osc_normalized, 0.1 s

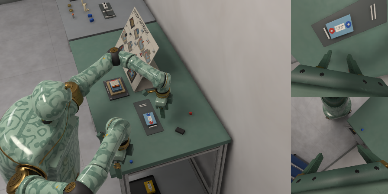R 410 -39 207, 0 0 -100, 0 100 0, 110. L 500 389 71, 6 0 -100, 10 100 0, 49. Base. Camera 739 -895 1461, -18 69 -70, 98 21 -5

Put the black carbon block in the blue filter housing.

[0.000, 0.000, 0.000, 0.000, 0.000, 0.000, -1.00, 0.110, -0.076, -0.022, 0.000, 0.016, -0.061, 0.12, 0.000, 0.000, 0.000]
